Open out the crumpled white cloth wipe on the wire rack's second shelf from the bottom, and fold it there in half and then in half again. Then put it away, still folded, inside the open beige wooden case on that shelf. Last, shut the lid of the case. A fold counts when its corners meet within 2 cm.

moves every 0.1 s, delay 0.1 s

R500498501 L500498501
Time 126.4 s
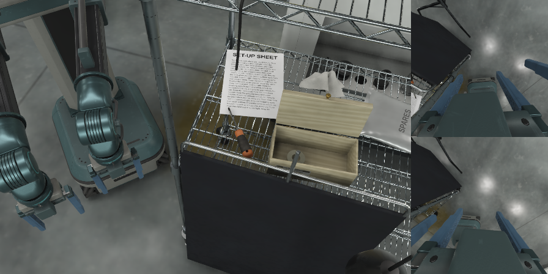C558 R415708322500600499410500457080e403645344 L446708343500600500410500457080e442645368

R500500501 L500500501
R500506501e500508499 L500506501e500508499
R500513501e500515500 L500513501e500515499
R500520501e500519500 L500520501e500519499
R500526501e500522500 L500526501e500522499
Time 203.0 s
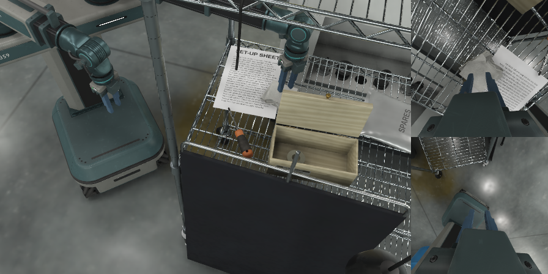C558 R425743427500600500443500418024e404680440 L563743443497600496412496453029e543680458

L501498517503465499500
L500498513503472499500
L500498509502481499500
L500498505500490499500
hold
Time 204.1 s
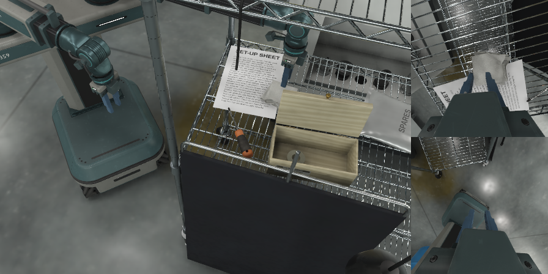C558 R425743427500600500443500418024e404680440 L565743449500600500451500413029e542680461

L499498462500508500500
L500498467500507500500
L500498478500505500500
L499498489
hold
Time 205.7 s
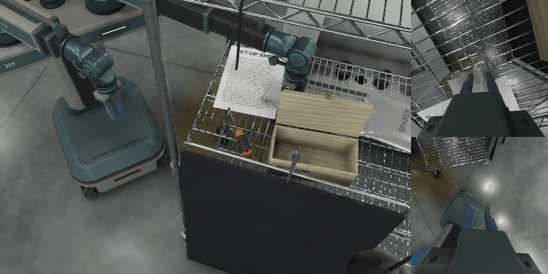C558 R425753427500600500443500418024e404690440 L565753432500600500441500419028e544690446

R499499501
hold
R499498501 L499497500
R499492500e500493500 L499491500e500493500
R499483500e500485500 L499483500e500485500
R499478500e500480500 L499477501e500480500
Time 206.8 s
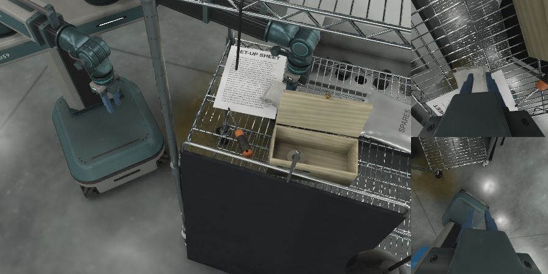C558 R425743427500600500443500418024e404680440 L565743433500600500441500419029e544680446

L497498500500508500500
L495498501500516500500
L493498501500525500500
L492498501500531501500
L491498501500534501500
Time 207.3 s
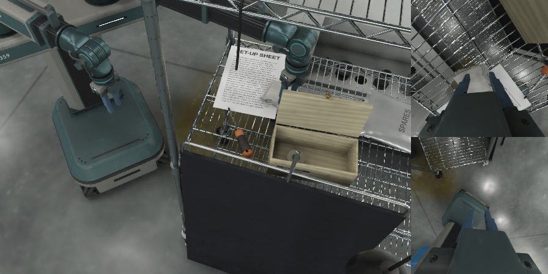C558 R425743427500600500443500418024e404681440 L563744433499600500420500440046e542681446

L491498501500534501500
L491498501500535501500
L491498500500534501500
L491498500500534501500
L491498501500534501500
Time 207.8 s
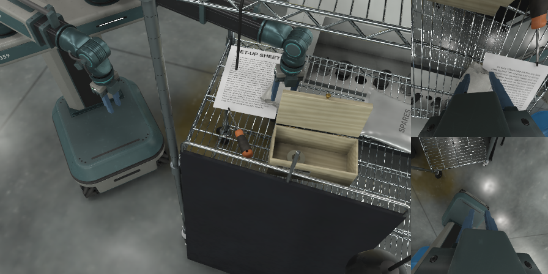C558 R425743427500600500443500418024e404681440 L559744433498600501400498502046e539681446

L491498502499534501500
L492498501499532501500
L494498501500526500500
L495498501500518500500
L497498501499509500500
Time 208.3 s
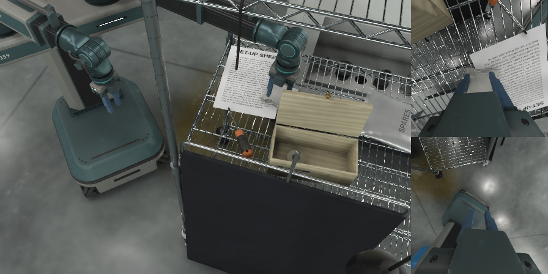C558 R425743427500600500443500418024e404681440 L555744433497600502417497555046e536681445

hold
L499498500500500500500
L499498500
hold
R499504500e500505500 L499503501e500505500
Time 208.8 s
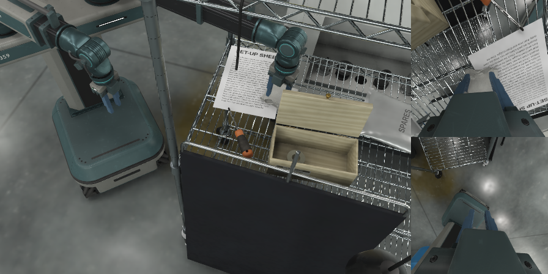C558 R425743427500600500443500418024e404681440 L555744433497600502420497559046e535681446

R499512500e500513500 L499511501e500513500
R499519500e500519500 L499518500e500519500
R499520501e500521501 L499519500e500521500
R499515501e500517501 L499515500e500517500
R499507500e500509500 L499507501e500509500
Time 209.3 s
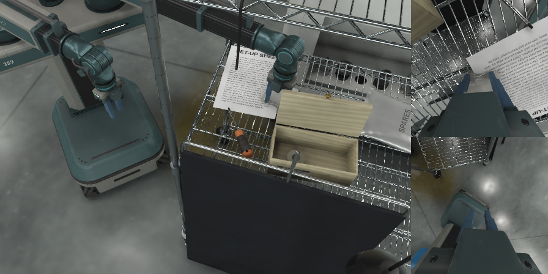C558 R425752427500600500443500418024e404688440 L555752433497600502420497559046e535688446

R499501500
hold
hold
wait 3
R499500501 L499499500
hold
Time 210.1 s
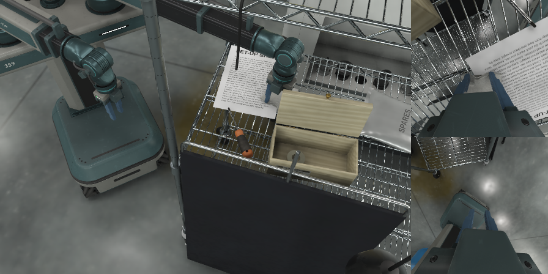C558 R425753427500600500443500418024e404690440 L555753433497600502420497559046e535690446

hold
R499499500
hold
R499500500 L499499501
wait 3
L499499500500500500513
hold
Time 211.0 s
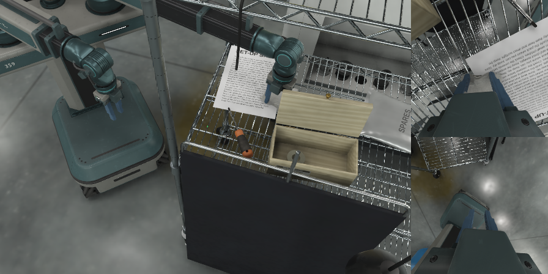C558 R425753427500600500443500418024e404690440 L555753433498600502420497559046e535690446

hold
hold
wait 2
R499498500 L500498500
R499493500e500494501 L500493500e502494499
R499485501e500486501 L499485501e502486499
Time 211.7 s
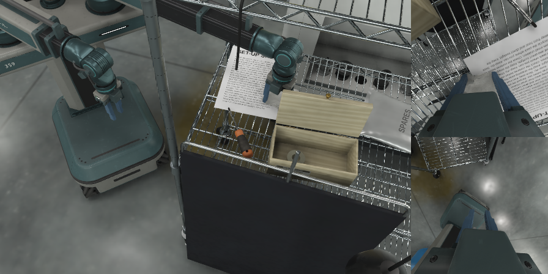C558 R425753427500600500443500418024e404690440 L555753433498600502420497559058e535690446

R499479501e500481501 L499478501e501481500
R499478501e500479500 L499477501e501479499
R499482500e500484500 L499482500e501484499
R499491500e500492500 L499490500e501492499
hold
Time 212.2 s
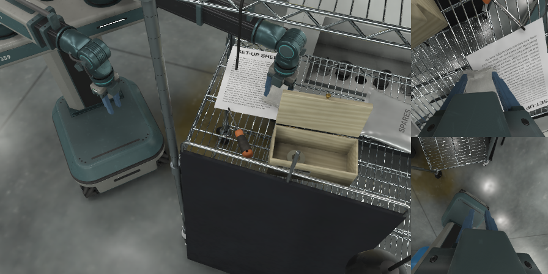C558 R425744427500600500443500418024e404681440 L555744433497600502420497559059e535681446

hold
hold
hold
L501498504500492500470
L503498508500482499500
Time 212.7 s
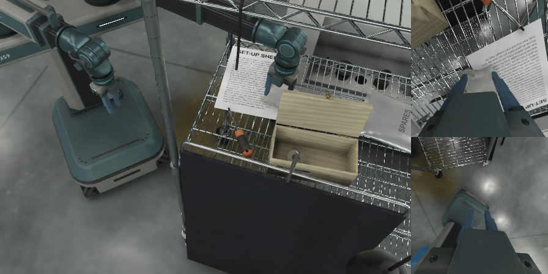C558 R425744427500600500443500418024e404681440 L555744433497600502419497558059e535681446

L505498511501474499500
L507498513501468499500
L508498513500466499500
L507498514500465499500
L507498514500464499500
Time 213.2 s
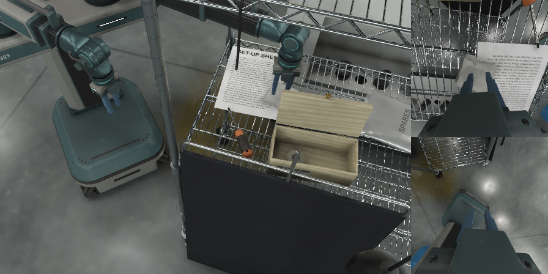C558 R425744427500600500443500418024e404681440 L559744439498600501400498506029e538681451

L508498514500464499500
L508498514500465499500
L508498514501464499500
L507498514500464499500
L507498514500466499500
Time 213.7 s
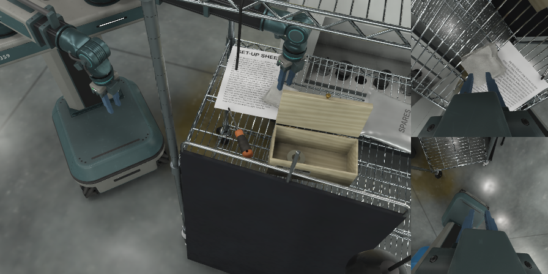C558 R425744427500600500443500418024e404681440 L564744447499600501419500442029e542681458

L505498511500474499500
L503498507500481499500
L501498504500490500500
L500498502500497500500
hold
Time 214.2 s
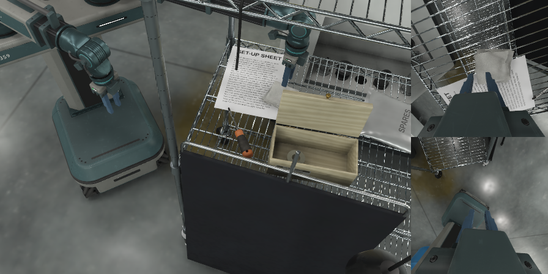C558 R425744427500600500443500418024e404681440 L566744451500600500445500416029e544681462

hold
L501498499500502499500
L503498498
L502498498500501500500
L500498499500501500500
hold
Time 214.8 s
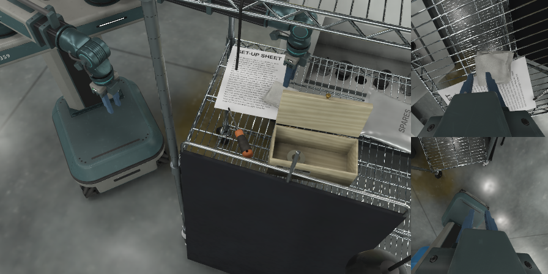C558 R425744427500600500443500418024e404681440 L567744450500600500444500417029e544681461

hold
L499499501
R499504500e500505500 L499504501e500505501
R499512500e500514500 L499512501e500514501
R499519501e500519501 L499518500e500519500
R499520501e500521501 L499519500e500521500
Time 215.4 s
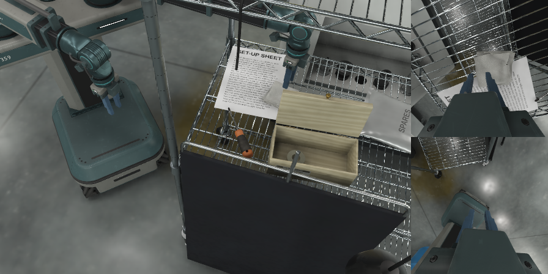C558 R425746427500600500443500418024e404684440 L567747450500600500443500418029e544684461

R499515500e500517500 L499515500e500517500
R499507500e500508500 L499506501e500508500
hold
L499498500
hold
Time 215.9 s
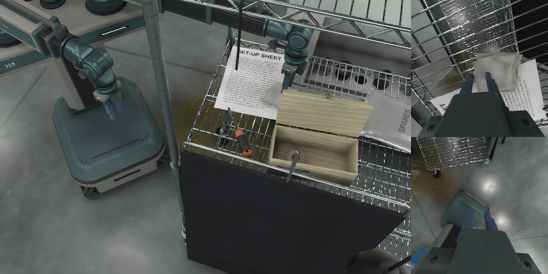C558 R425753427500600500443500418024e404691440 L567753450500600500443500418029e544691462

hold
hold
hold
R499500500 L499499501
L499500501
hold
L499499500
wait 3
R500500501 L499500500
R500501500
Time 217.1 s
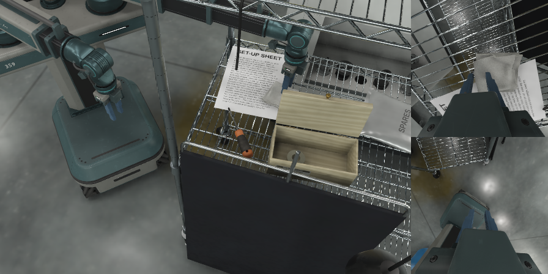C558 R425753427500600500443500418024e404691440 L567754450500600500443500418028e544691462

R499500500
hold
hold
R500500500 L499500501501500500472
hold
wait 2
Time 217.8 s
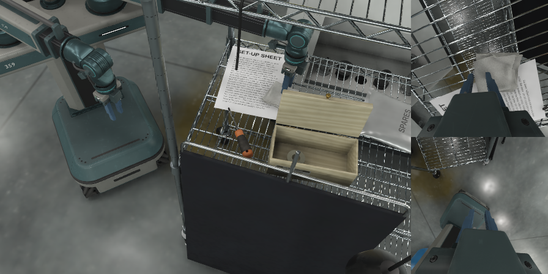C558 R424754427500600500443500418024e404691440 L567754450500600500444500417028e545691462

L499500500
L501500501501500499500
L501500502
hold
hold
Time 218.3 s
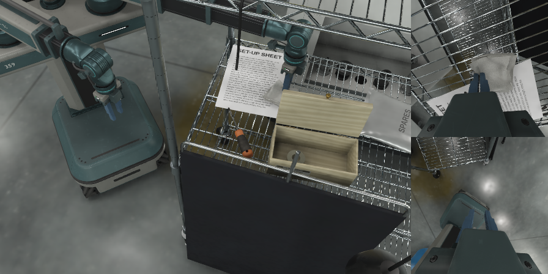C558 R424754427500600500443500418024e404691440 L567754450500600499443499417003e544691462

hold
R500499500 L501499502
R500495500e500495500 L501495502e500495499
R500488500e500489500 L501488501e500489499
R500480500e500482500 L500480500e500482499
R499473500e500478500 L499472501e500478500
R499469500e500478500 L499468501e500478500
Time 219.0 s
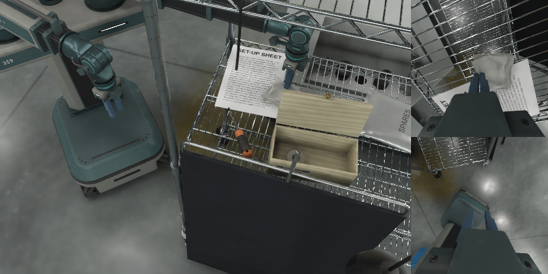C558 R425748427500600500443500418024e404687440 L567748450500600500444500417003e544687462

R499470501e500478500 L499469501e500478500
R499470501e500478501 L499469500e500478500
R499471500e500478500 L499470500e500478500
R499471500e500479500 L499470500e500479500
R499471500e500479500 L498470500e500479500
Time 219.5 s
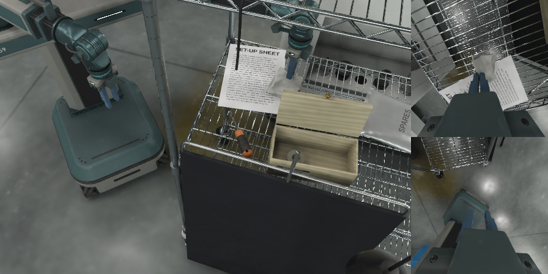C558 R425735427500600500443500418024e404674440 L567736450500600500444500417003e544674462

R498472501e500478501 L498472501e500478500
R498477501e500478501 L499476501e500478500
R499485500e500486500 L499484501e501486500
L499494500
hold
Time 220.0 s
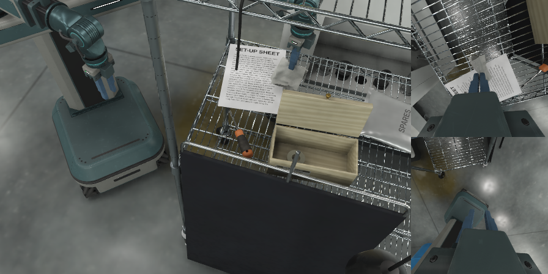C558 R425725427500600500443500418024e404663440 L567726451500600500443500417003e544663462

hold
hold
hold
L493498493499494496500
L487498485498487492500
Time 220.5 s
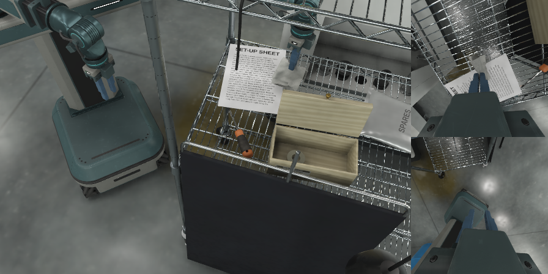C558 R425726427500600500443500418024e404663440 L567726450501600500445500417003e544663462

L481496477496481488500
L477494472493477485500
L475491470491476484500
L475489470490476484500
L476487470488476485500
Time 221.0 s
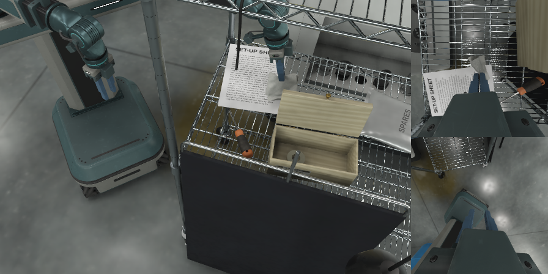C558 R425726427500600500443500418024e404663440 L556723436527596494481499402003e521663454

L476485469486476486500
L477483470485476487500
L479482470484477487500
L479480469483478488500
L481480470481479489500
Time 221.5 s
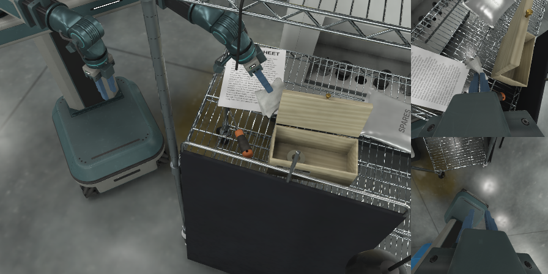C558 R425726427500600500443500418024e404663440 L544715419554583488522473406003e494663445

R499499501 L483479470480479490500
L485479471479479491500
L487480471477479492500
L491482472476480494500
L498484471476481496500
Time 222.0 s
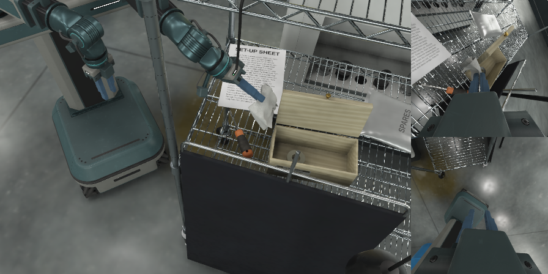C558 R425726427500600500443500418024e404663440 L536705402573567484546436439003e477663434

L507485470476482497500
L521487472479484498500
L533489474482487498500
L542492479488492499500
L546495484494496499500
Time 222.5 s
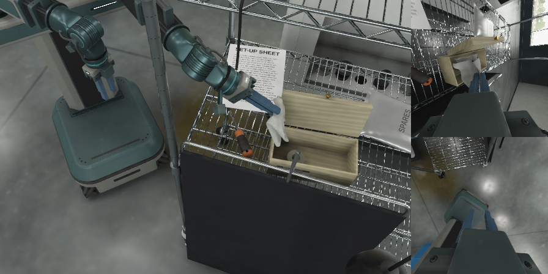C558 R425726427500600500443500418024e404663440 L547699386580558483555418483003e481663419

L547496487497498499500
L546497489498499499500
L547497490
L548498491
L547498490
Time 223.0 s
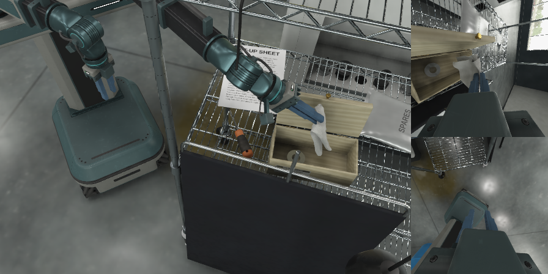C558 R425726427500600500443500418024e404663440 L573699379581556483555417488003e505663410

L545498491
L536497493
L523497496
L511497498
hold
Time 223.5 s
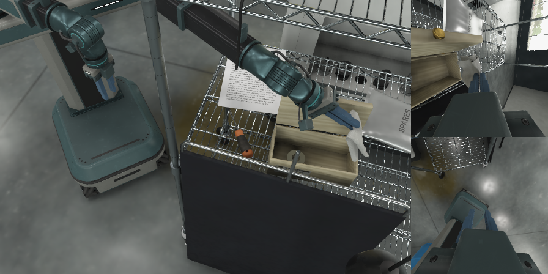C558 R425726427500600500443500418024e404663440 L593699375581556483555417488003e525663404

L499498501499500500500
hold
hold
hold
hold
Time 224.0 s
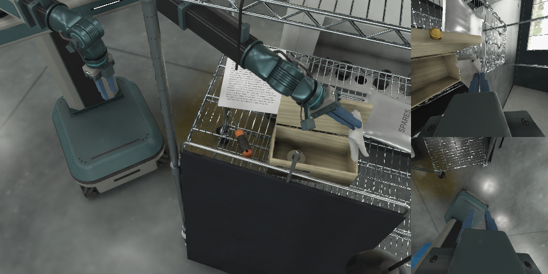C558 R425726427500600500443500418024e404663440 L594699375581556483555417488003e526663405

hold
hold
hold
hold
hold
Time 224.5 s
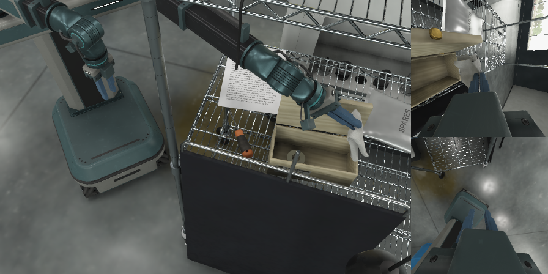C558 R425726427500600500443500418024e404663440 L594699375581556483555417488003e526663404

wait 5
L495498502
L491498504
L486497505
L485497506
L487498505
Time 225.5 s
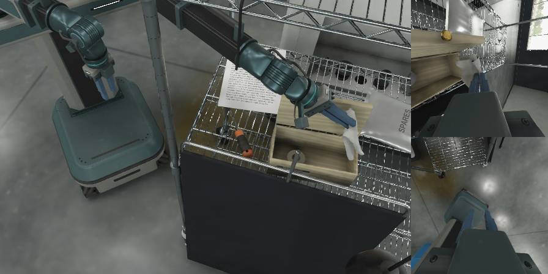C558 R425726427500600500443500418024e404663440 L589699377581556483555417488003e523663406

L491498504
L495498502
hold
hold
L499498501
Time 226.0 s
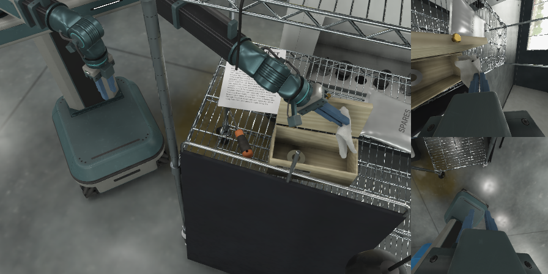C558 R425726427500600500443500418024e404663440 L586699378581556483555417488003e519663407

R499502500e500504500 L499501501e500504500
R499509500e500510500 L499508501e500510500
R499517501e500517500 L499516501e500517500
R499523501e500521501 L499522501e501521499
R499527501e500522500 L499526500e503522499
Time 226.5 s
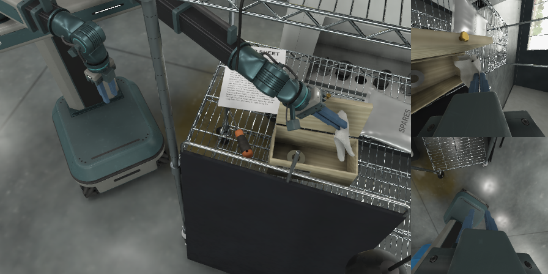C558 R425731427500600500443500418024e404667440 L586704378581556483555417488003e519667407

R499528500e500522500 L499526500e503522499
R499526500e500521500 L499523501e501521499
R499527501e500521500 L499522501e500521500
R499527501e500521500 L499522501e501521500
R499525500e500521500 L499520500e500521500
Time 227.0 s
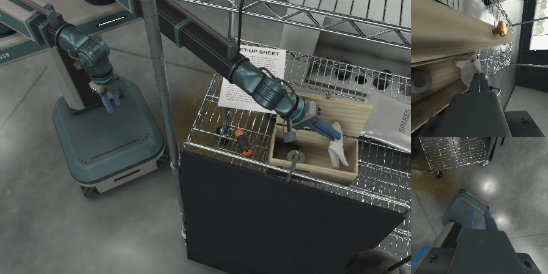C558 R425744427500600500443500418024e404680440 L586718378580558483556418488003e520680407

R499519500e500520500 L499515500e498520500
R499510501e501511500 Le498511500
R499501501e500502500
hold
hold
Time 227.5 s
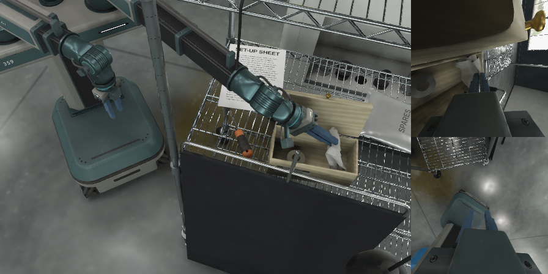C558 R425750427500600500443500418024e403688440 L586723378581556483555417488003e519688407

hold
L499498501
hold
L500500500500500501500
L503506499501500504500
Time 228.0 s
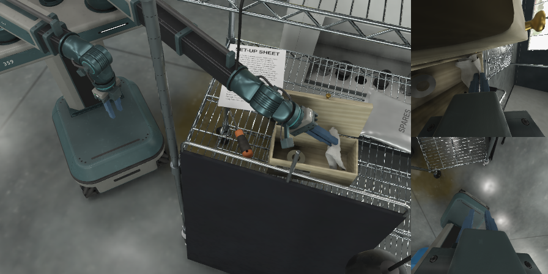C558 R425750427500600500443500418024e403688440 L586723378581556483555417488003e519688407

L506512498502500508500
L509519496502500512500
L506522497503500515500
L499523499504500516500
L491522501504500517500
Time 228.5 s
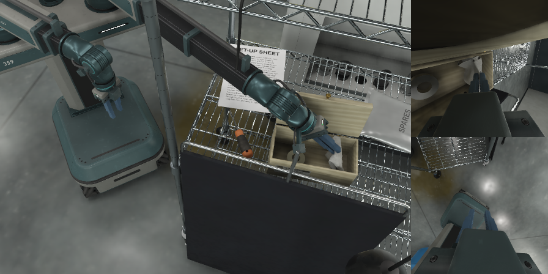C558 R425750427500600500443500418024e403688440 L590733376568572486570430485003e529688404

L488521502503500517500
L487519503503500517500
L486517504504500517500
L485515504504500517500
L485513503504500517500
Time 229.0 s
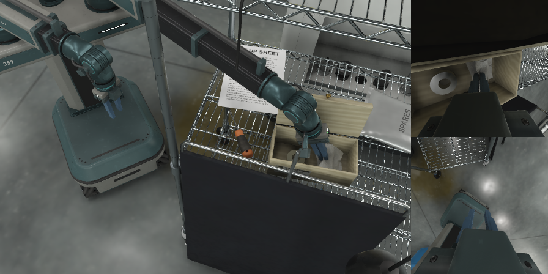C558 R425750427500600500443500418024e403688440 L583744377542590491588457481003e538688401

L487509503503500515500
L491505502502500511500
L494502502502500507500
L497500501501500504500
hold
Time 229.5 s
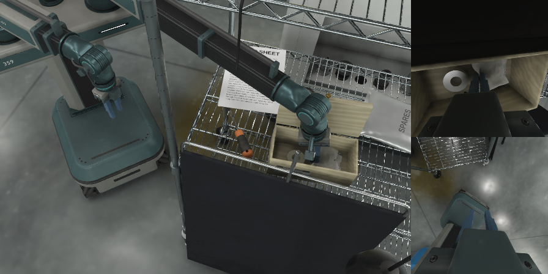C558 R425750427500600500443500418024e403688440 L578749378522597496595477479002e546688399

hold
L499497501
L498497501500500499500
L497496500500501497500
L496495500499502495500
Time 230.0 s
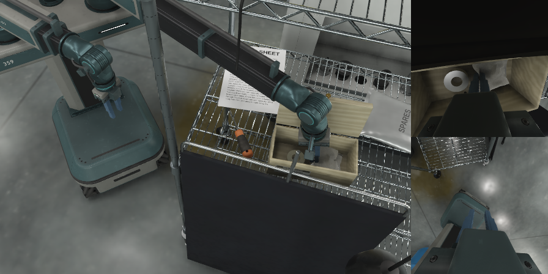C558 R425750427500600500443500418024e403688440 L578749378523597495595477479002e546688399

L494494500499503493500
L494493500500503493500
L495494499500502495500
L497496499500501497500
L498497500
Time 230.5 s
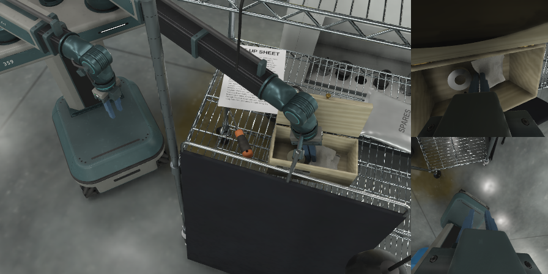C558 R425750427500600500443500418024e403688440 L576747378532594494591467475002e538688400

hold
hold
L499497501499500500514
hold
L499498500500500500500
L499498500
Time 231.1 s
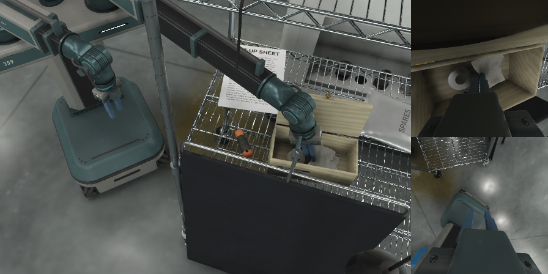C558 R425750427500600500443500418024e403688440 L576747378533594493591466475006e537688401

L499498500
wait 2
L501499500499499502512
L503501500499497504500
L505502500499497507500
L505503500498498509500
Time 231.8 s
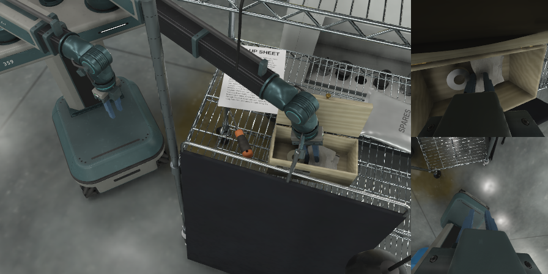C558 R425750427500600500443500418024e403688440 L577748378530595493592469477021e540688400

L504503500498499510500
L503502501499500511500
L502501500500500509500
L501499500500500506500
hold
